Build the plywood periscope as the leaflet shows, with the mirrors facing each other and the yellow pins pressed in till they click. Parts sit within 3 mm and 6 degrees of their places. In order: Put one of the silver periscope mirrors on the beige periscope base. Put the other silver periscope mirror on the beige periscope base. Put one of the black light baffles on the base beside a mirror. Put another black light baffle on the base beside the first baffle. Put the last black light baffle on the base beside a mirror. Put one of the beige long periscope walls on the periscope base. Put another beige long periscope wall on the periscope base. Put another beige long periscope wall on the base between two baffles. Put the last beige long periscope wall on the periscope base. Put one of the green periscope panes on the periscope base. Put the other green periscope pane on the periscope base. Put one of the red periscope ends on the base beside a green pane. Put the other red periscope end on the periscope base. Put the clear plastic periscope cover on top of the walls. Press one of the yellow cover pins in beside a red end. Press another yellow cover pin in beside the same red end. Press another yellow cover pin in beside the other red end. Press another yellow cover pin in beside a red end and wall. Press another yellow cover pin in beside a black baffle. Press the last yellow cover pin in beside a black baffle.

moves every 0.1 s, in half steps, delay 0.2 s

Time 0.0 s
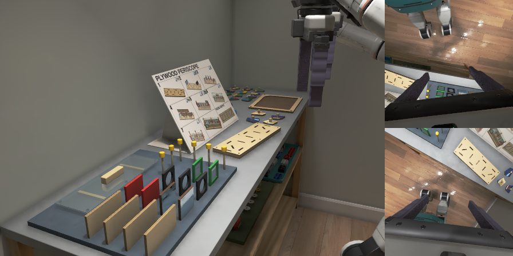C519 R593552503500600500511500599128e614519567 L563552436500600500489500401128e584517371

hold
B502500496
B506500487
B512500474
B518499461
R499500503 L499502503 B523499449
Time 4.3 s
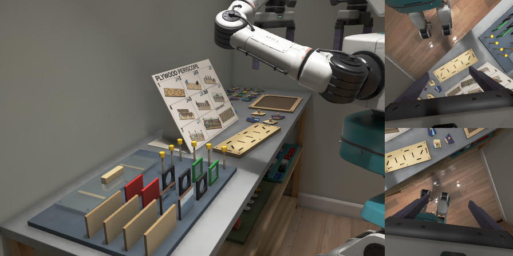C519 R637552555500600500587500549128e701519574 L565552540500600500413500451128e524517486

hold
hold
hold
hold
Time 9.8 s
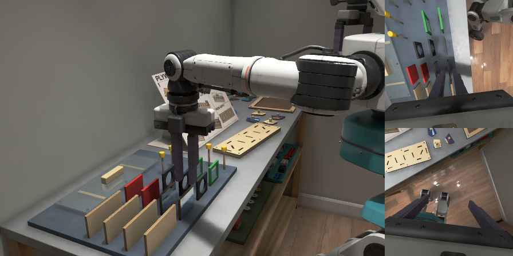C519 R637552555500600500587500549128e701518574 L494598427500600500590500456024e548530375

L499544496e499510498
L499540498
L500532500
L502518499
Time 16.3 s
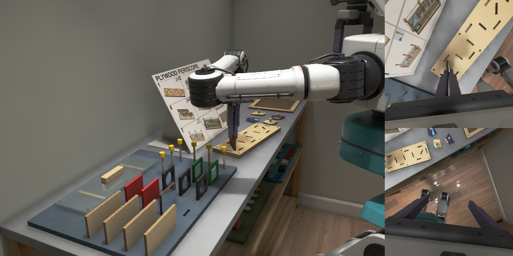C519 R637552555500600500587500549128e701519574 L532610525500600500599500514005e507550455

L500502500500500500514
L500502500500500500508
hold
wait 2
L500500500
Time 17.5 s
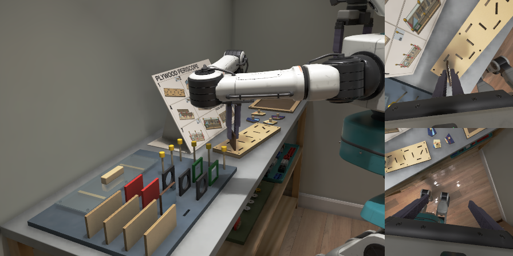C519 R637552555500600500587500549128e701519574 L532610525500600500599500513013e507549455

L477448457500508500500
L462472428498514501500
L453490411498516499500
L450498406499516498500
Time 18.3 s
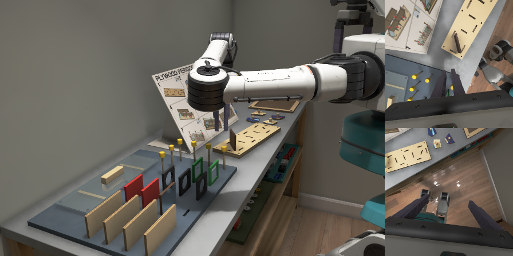C519 R637552555500600500587500549128e701519574 L519595501500600501600500499017e508544428

L452500408498516501500
L452500408500516500503
L450500406500516500500
L450500406498518501500e546496435
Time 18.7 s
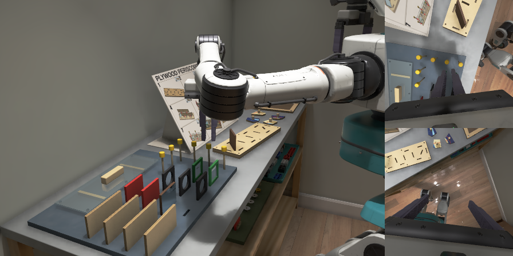C519 R637552555500600500587500549128e701519574 L508595480500600500599500486017e515542407

L452500406498518501500e546502443
L450500408498516501503
L450500408498516501500
L453500410498516501504
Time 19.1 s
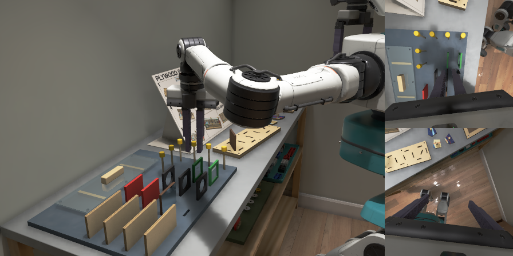C519 R637552555500600500587500549128e701519574 L499595463500600500597500474020e526541391

L457504415500516500500
L462508426500514500500e527500478
L472520446498510501500e515508487
L482532468498506501500e512506490
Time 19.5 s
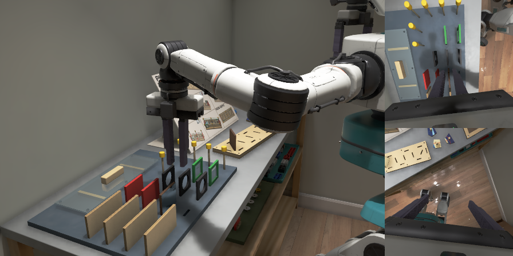C519 R637552555500600500587500549128e701519574 L487595440500600501592500461024e534539383

L491532484
L496522495
L498510501
L500504500
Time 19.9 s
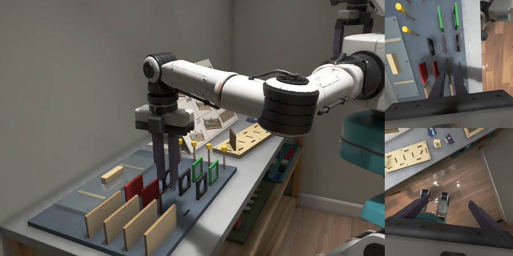C519 R637552555500600500587500549128e701519574 L483601432501600500590500457024e537540381

hold
hold
hold
L500518500
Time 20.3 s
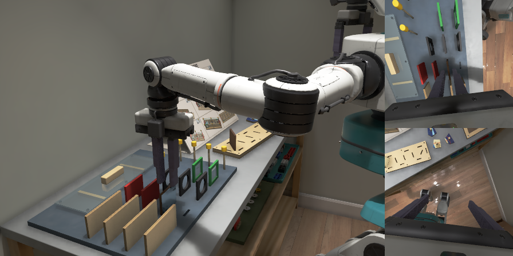C519 R637552555500600500587500549128e701519574 L482602432501600500590500457024e537540381

L498536501
L500542500
L500538500
L500522500501500502500
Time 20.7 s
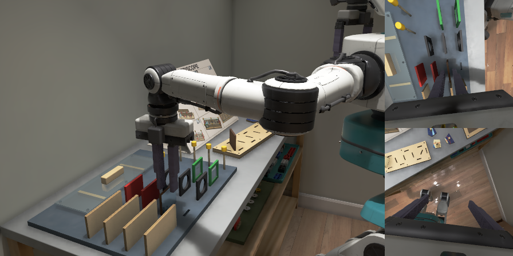C519 R637552555500600500587500549128e701519574 L482607432500600500590500457024e537540381

hold
L500500500
L500500500500500500476
hold
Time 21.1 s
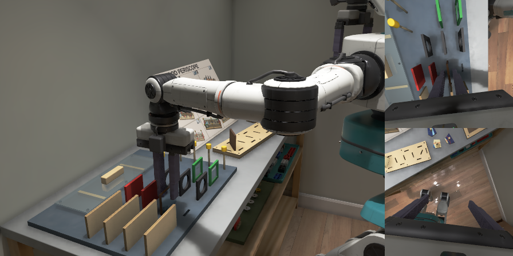C519 R637552555500600500587500549128e701519574 L482611432500600500590500457024e537540381

hold
hold
hold
hold
hold
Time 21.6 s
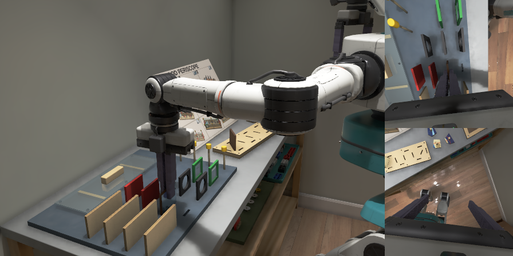C519 R637552555500600500587500549128e701519574 L482611432500600500590500457005e537540381

hold
L500476500
L500448500
L500426500e498506501
L502418501499502498500
L508418514499508498500e488490510
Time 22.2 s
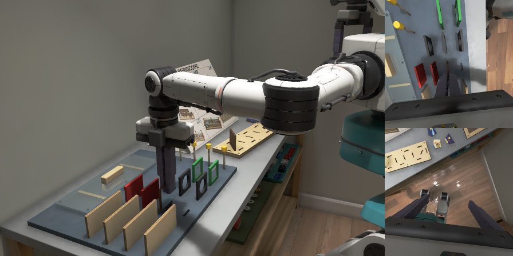C519 R637552555500600500587500549128e701519574 L482606432499600500590501457005e538539381

L519426530498516501500e485468515
L532452551498526501500e485468515
L540482565499534498500
L544496573501538498500
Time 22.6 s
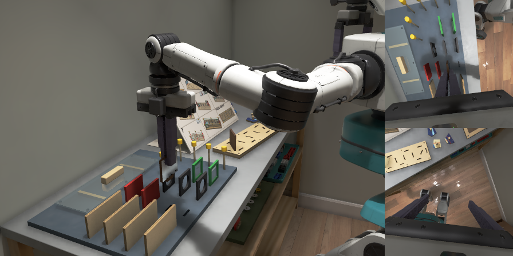C519 R637552555500600500587500549128e701519574 L484590434500600500588501453005e536537382

L544500573502538499500
L544500573500538500500
L544502573500538500500
L544500573502538499500
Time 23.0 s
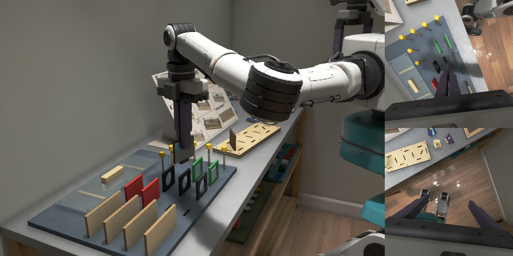C519 R637552555500600500587500549128e701519574 L493585450499600500571500430005e530536387

L544500573501538498500
L544500573499536498500
L544500573500536500500
L542500573502538499500
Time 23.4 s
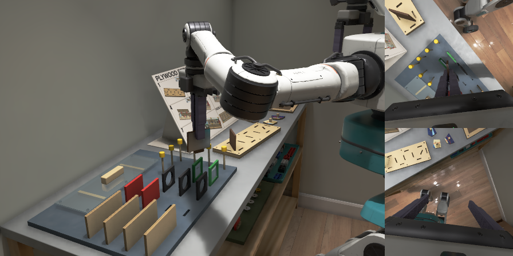C519 R637552555500600500587500549128e701519574 L503586466500600500548500412005e522538396

L544500573502538499500
L544500573500538500500
L544500573500538500500
Re502500499 L544500573500538500500e474508583
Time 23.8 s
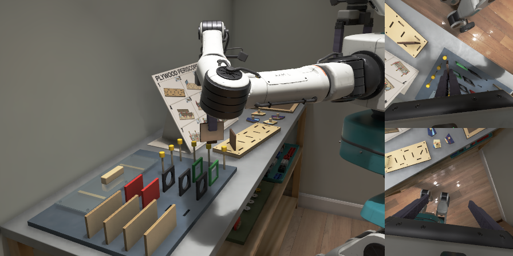C519 R637552555500600500587500549128e701519574 L513586482500600500521500402005e513541410

L544500573502536499500
L542500573502536499500
L543502571499538498500e490502586
L544500573500538500500e494490581
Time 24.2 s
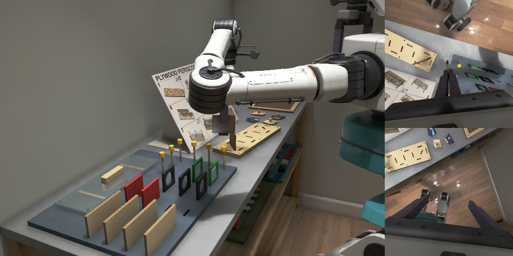C519 R637552555500600500587500549128e701519574 L521586496499600500496500400005e507544429

Re502498499 L544498573502538499500e501478575
L544500573502538499500e506468571
L544500573502536499500e511466574
L544498573502536499500e513480575
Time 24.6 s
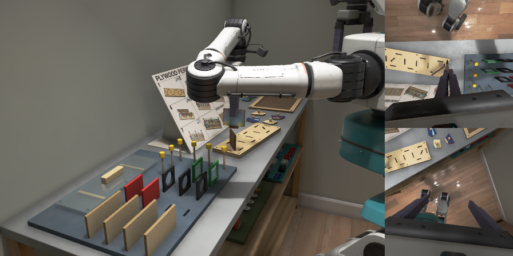C519 R637552555500600500587500549128e701518574 L532586514500600499464499407005e506542448

L543500571502538499500e518490576
L543504571502538499500e524488576
L544500573502538499500e526480569
L544498573502538499500e534476573
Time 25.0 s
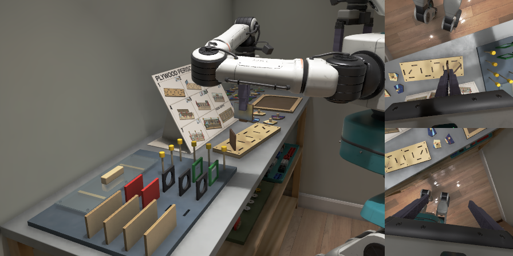C519 R637552555500600501587500549128e701518574 L542586529500600499440500420005e509537465

L544498573502536501500e538486572
L544500573502536501500
L544500573502538499500
L543500571502538499500
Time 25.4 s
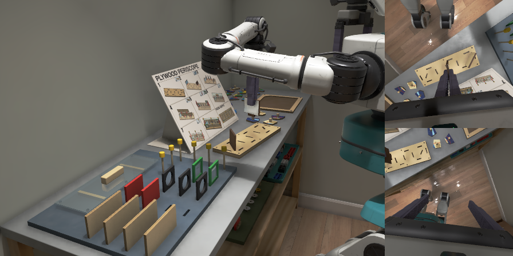C519 R637552555500600500587500549128e701518574 L551586545500600499420500441005e517533481

L541500571502536499500
L540502567502534501500
L536504560501532502500
L528514548500526500500
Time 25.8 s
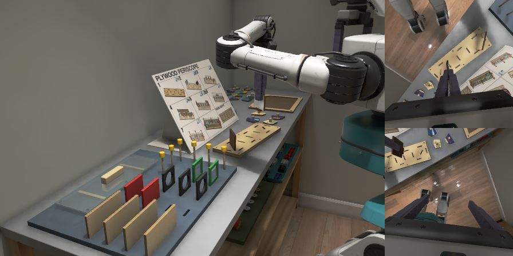C519 R637552555500600500587500549128e701518574 L561586561500600500406500466005e527533495

L521524536502518499500
L510528520502510499500
L505522509
L501512502
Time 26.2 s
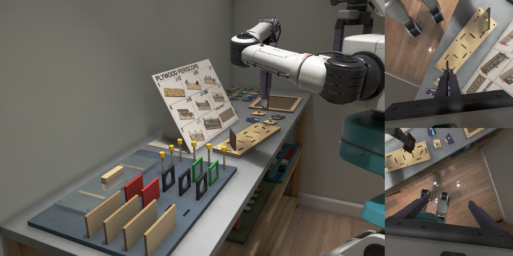C519 R637552555500600500587500549128e701518574 L568589572500600499401500485005e537534504

hold
hold
hold
hold
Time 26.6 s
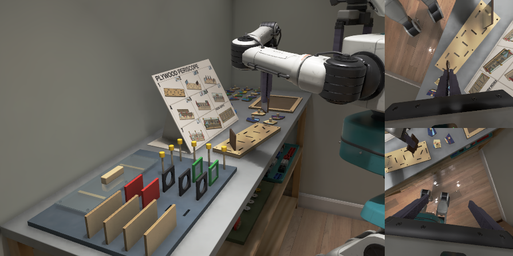C519 R637552555500600500587500549128e701519574 L568592573500600500401500486005e538535505

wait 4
L500524500
L500550500502500501500
L500566500
L500566500
L500550500
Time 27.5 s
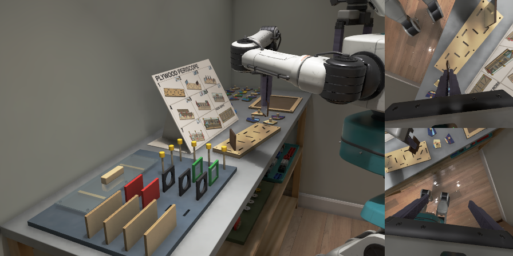C519 R637552555500600500587500549128e701519574 L568597573500600500401500486005e537538505

L500532500
L500520500
L500518500
hold
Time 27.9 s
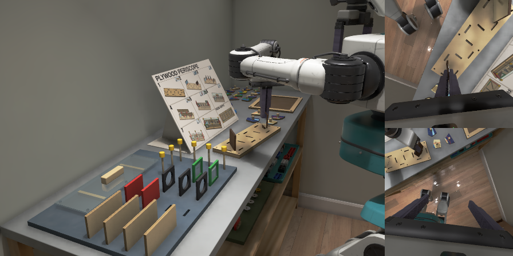C519 R637552555500600500587500549128e701519574 L568608573499600501401500486005e536543504

hold
L500502500
hold
L500502500500500500514
L500502500500500500508
hold
